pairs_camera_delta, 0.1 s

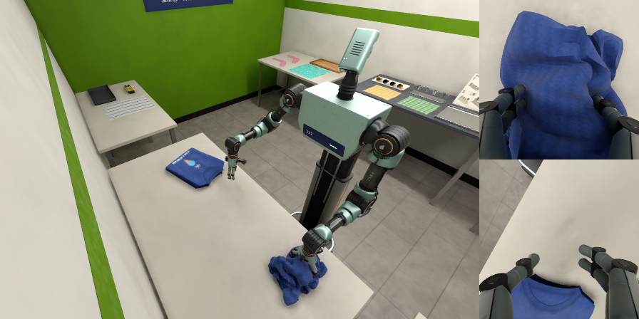R -40 88 1394, 0 75 67, -24 65 -72, 60, tips 0 -39 146, 12 38 147, -12 38 147. L 299 503 1039, 0 75 67, 59 54 -61, 100, tips 0 59 146, 12 -58 146, -12 -58 146. Base. Camera 1895, 0 -75 -67

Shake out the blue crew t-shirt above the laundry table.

R: position x=+0 y=+0 z=+0 grip=-1 thumb thumb_x=+0 thumb_y=+1 thumb_z=+0 index index_x=+0 index_y=+0 index_z=+0 middle middle_x=+0 middle_y=+0 middle_z=+0 | L: position x=+0 y=+2 z=+2 rotation rx=-0.1 ry=+0.0 rz=-0.1 grip=+1 thumb thumb_x=+0 thumb_y=+0 thumb_z=+0 index index_x=+0 index_y=+0 index_z=+0 middle middle_x=+0 middle_y=+0 middle_z=+0 | base forward=+0 left=+0 turn_left=+0.0
